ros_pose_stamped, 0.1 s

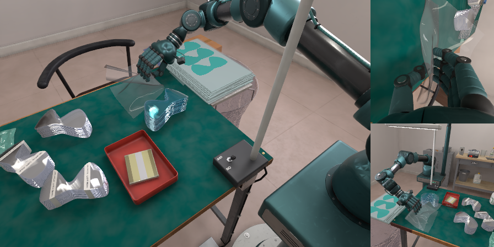R 738 185 64, 0 81 -58, 0 58 81, 1, tips 0 -14 144, 35 8 146, 12 6 147, -12 5 147, -35 5 146. Camera 52 489 559, 57 -40 -72, -58 -82 -1
pose: {position: {x: 0.7377, y: 0.1852, z: 0.0639}, orientation: {x: 0.000, y: -0.890, z: -0.456, w: 0.000}}
gripper: {position: 0.0013}
thumb: {thumb_x: 0.0000, thumb_y: -0.0139, thumb_z: 0.1439}
index: {index_x: 0.0345, index_y: 0.0083, index_z: 0.1465}
middle: {middle_x: 0.0115, middle_y: 0.0063, middle_z: 0.1468}
ring: {ring_x: -0.0115, ring_y: 0.0050, ring_z: 0.1465}
little: {little_x: -0.0345, little_y: 0.0054, little_z: 0.1462}

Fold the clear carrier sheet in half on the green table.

pose: {position: {x: 0.7387, y: 0.1707, z: 0.0445}, orientation: {x: 0.001, y: -0.902, z: -0.431, w: -0.001}}
gripper: {position: 0.0000}
thumb: {thumb_x: 0.0000, thumb_y: -0.0133, thumb_z: 0.1437}
middle: {middle_x: 0.0115, middle_y: 0.0059, middle_z: 0.1466}
ring: {ring_x: -0.0115, ring_y: 0.0048, ring_z: 0.1464}
little: {little_x: -0.0345, little_y: 0.0050, little_z: 0.1461}
